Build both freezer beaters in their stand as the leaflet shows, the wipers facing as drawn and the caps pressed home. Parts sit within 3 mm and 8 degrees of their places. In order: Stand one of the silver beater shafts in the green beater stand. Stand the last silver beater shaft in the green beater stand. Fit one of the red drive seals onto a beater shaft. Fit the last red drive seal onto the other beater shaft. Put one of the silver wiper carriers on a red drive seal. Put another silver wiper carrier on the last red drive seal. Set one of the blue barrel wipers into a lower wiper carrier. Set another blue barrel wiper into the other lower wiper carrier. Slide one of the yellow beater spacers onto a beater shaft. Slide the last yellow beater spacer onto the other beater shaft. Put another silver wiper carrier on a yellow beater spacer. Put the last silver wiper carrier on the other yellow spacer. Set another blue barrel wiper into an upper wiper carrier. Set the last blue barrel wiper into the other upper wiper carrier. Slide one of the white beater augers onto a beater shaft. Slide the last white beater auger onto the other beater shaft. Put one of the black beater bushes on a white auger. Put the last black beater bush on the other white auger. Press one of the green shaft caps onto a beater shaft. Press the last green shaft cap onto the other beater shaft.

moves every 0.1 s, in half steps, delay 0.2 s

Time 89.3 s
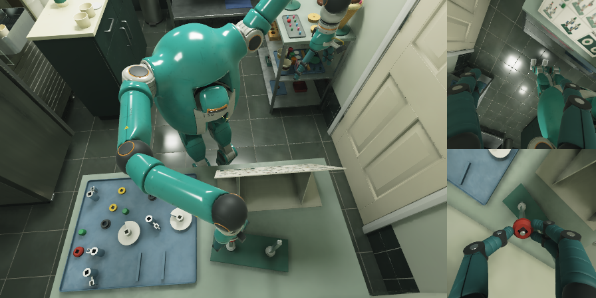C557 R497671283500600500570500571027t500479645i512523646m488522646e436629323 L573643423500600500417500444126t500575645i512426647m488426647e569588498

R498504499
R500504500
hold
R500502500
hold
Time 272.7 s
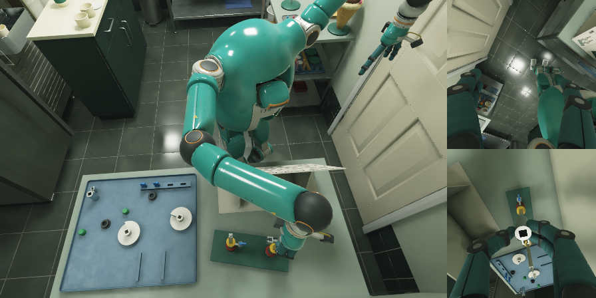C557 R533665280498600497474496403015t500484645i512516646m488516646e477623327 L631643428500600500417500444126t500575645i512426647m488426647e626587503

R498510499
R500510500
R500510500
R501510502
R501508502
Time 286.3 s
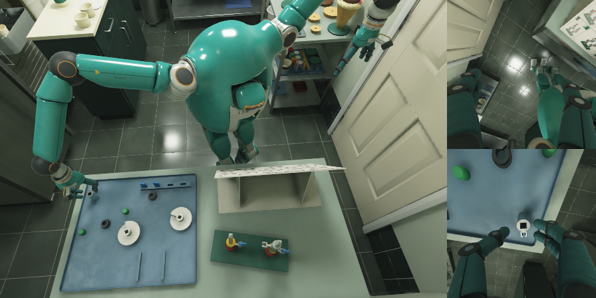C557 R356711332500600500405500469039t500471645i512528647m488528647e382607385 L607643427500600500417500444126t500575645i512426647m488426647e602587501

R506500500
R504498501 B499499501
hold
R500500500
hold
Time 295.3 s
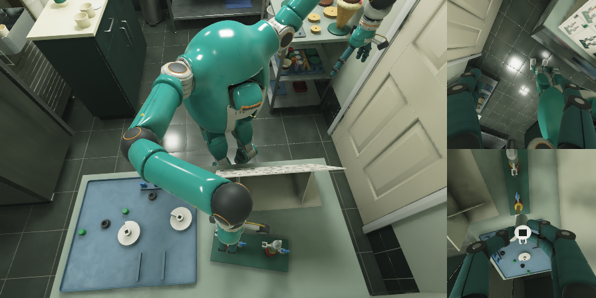C557 R497655283497600499484499401015t500483645i512516646m488515646e442619326 L605643427500600500417500444126t500575645i512426647m488426647e600587501

R500506508
hold
R499500502
R500502500
R500506500
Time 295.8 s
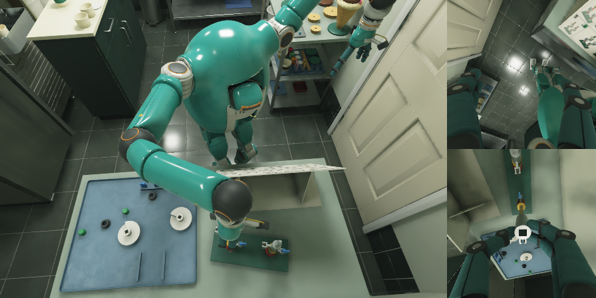C557 R497656284497600499484499401015t500483645i512516646m488515646e440620326 L605643427500600500417500444126t500575645i512426647m488426647e600587501

R500506500
R500506500
R500508500
R500508500
R500506500
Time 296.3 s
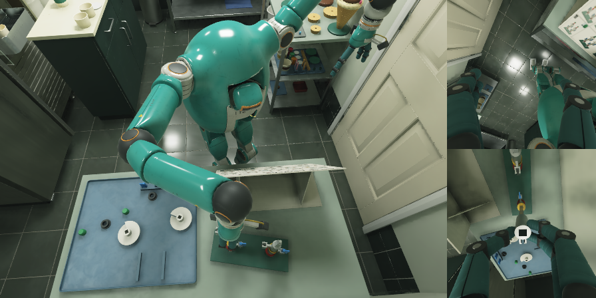C557 R497658284497600499484499401015t500483645i512516646m488515646e440621326 L605643427500600500417500444126t500575645i512426647m488426647e600587501

R500506500
hold
hold
hold
hold
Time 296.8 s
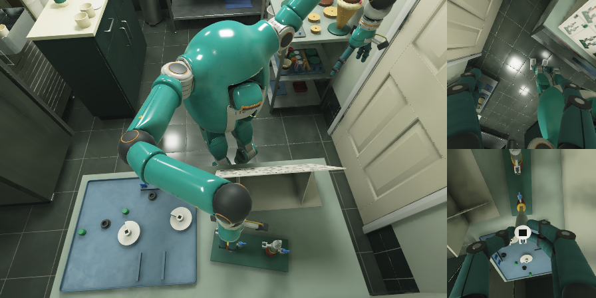C557 R497660284497600499484499401015t500483645i512516646m488515646e439621326 L605643427500600500417500444126t500575645i512426647m488426647e600587501

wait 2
R499500502
hold
R499502502
R500504500
hold
R502502501
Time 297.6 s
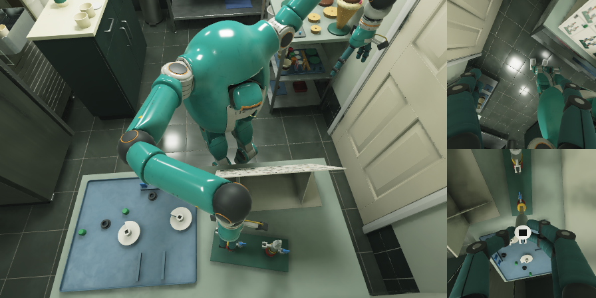C557 R497661284497600499484499401015t500483645i512516646m488515646e439622326 L605643427500600500417500444126t500575645i512426647m488426647e600587501

R502502501
R500504500
hold
R498502499
R500504500
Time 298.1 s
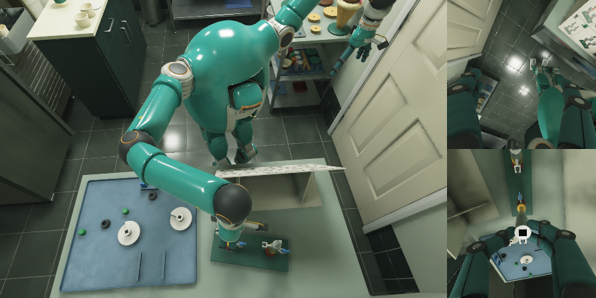C557 R497662284497600499484499401015t500483645i512516646m488515646e439622326 L605643427500600500417500444126t500575645i512426647m488426647e600587501

R500506500
R500506500
R500508500
R499508502
R499508502
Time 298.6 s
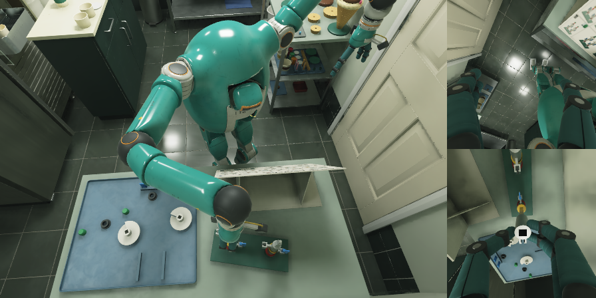C557 R497664284497600499484499401015t500483645i512516646m488515646e439623326 L605643427500600500417500444126t500575645i512426647m488426647e600587501

R502510501500498500500
R500510500
R500510500
R500510500
R500510500
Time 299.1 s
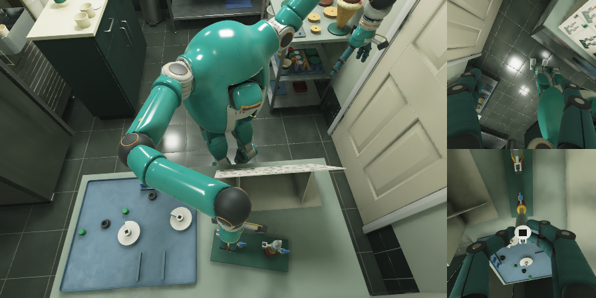C557 R497667284497600499485499401015t500483645i512516646m488515646e438624326 L605643427500600500417500444126t500575645i512426647m488426647e600587501

R498510499
R500510500
R499510502500498500500
R499510502
R500508500
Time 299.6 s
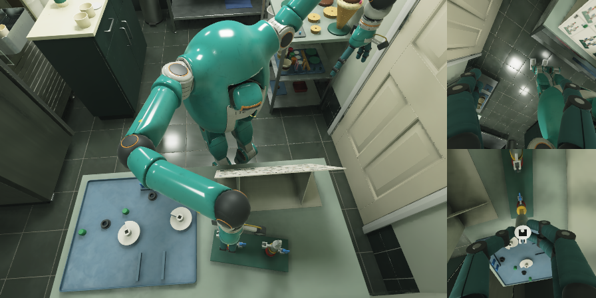C557 R497670284497600499485499401015t500483645i512516646m488515646e437626326 L605643427500600500417500444126t500575645i512426647m488426647e600587501

R500508500
R500510500
R498510499
R498508499
R500508500
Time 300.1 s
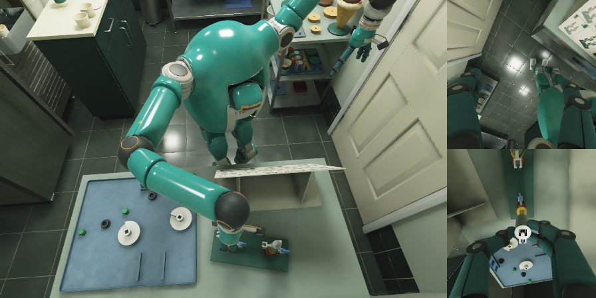C557 R497673284497600499485499401015t500483645i512516646m488515646e437627326 L605643427500600500417500444126t500575645i512426647m488426647e600587501

R502510501500498500500
R502510501
R500510500i500481492m500483493
R500510500e497496501
R500510500
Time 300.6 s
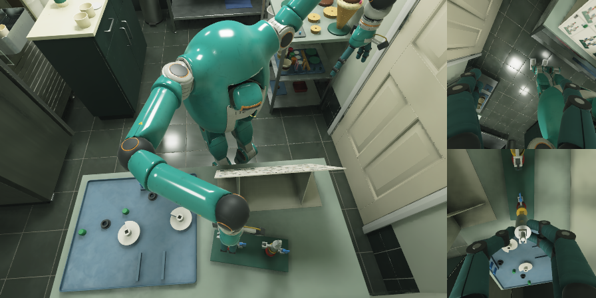C557 R497676284497600499486499401015t500483645i512516646m488515646e437628325 L605643427500600500417500444126t500575645i512426647m488426647e600587501

R499508502
R499510502
R500510500500498500500
R500510500
R500510500
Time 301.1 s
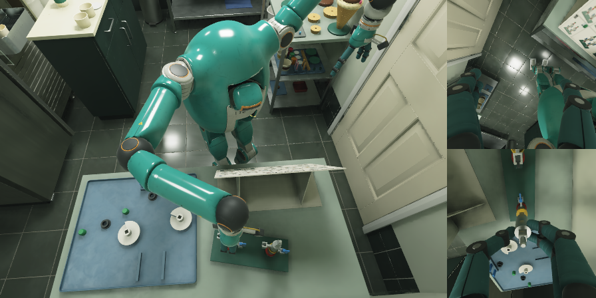C557 R497679284498600499487499401015t500483645i512516646m488515646e436629325 L605643427500600500417500444126t500575645i512426647m488426647e600587501

R500508500
R500510500
R500510500
R500510500
R500510500
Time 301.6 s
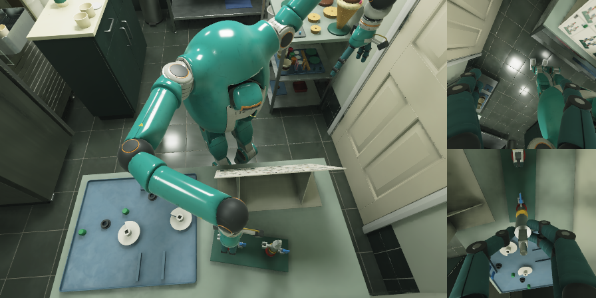C557 R497682284497600499487499401015t500483645i512516646m488515646e436630325 L605643427500600500417500444126t500575645i512426647m488426647e600587501

R500510500500498500500
R502508501
R500508500
R500508500
R498510499
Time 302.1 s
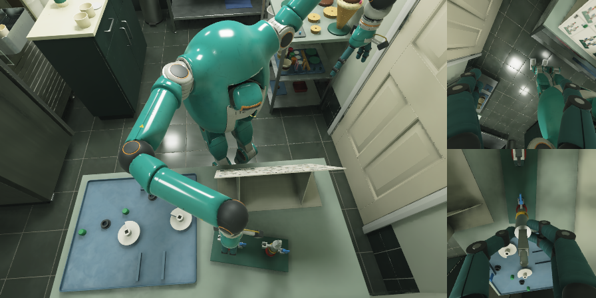C557 R497685284498600499488499401015t500483645i512516646m488515646e436631325 L605643427500600500417500444126t500575645i512426647m488426647e600587501

R500510500
R500510500
R500510500
R500498500
hold
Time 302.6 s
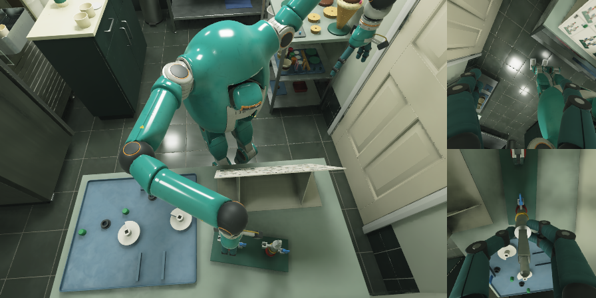C557 R497687284498600499488499401015t500483645i512516646m488515646e436632325 L605643427500600500417500444126t500575645i512426647m488426647e600587501

hold
hold
hold
hold
R500500500t500517493i500486494m500488495
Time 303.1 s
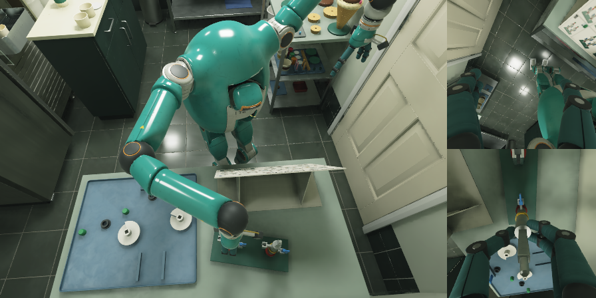C557 R497687284498600499488499401015t500483645i512517646m488515646e436632325 L605643427500600500417500444126t500575645i512426647m488426647e600587501

Rt500506498i500495499m500496499
Rt500499500i500501500m500501500
Rt500498500i500502500m500502500
Rt500497500i500503500m500503500
Rt500496500i500504500m500504500
Rt500489500i500510500m500512500
Rt500492500i500508500m500510500
hold
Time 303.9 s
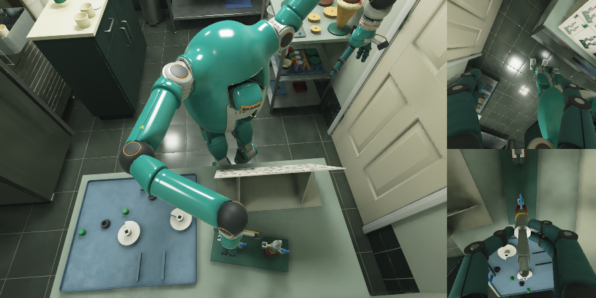C557 R497687284498600499488499401025t500478645i512521647m488519647e436632325 L605643427500600500417500444126t500575645i512426647m488426647e600587501

hold
hold
hold
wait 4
R500486500
R499468502
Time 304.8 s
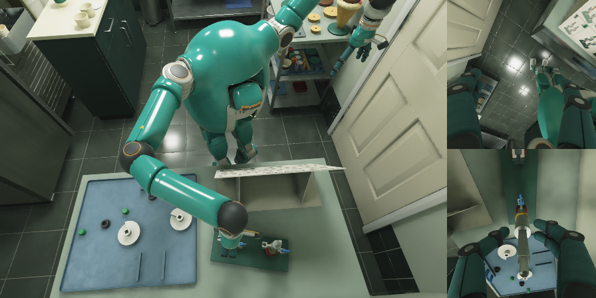C557 R497687284498600499488499401040t500471645i512528647m488528647e436632325 L605643427500600500417500444126t500575645i512426647m488426647e600587501

R497446501
R497434501
R498426499500494500500
R497426501501486498500
R492436504501476498500
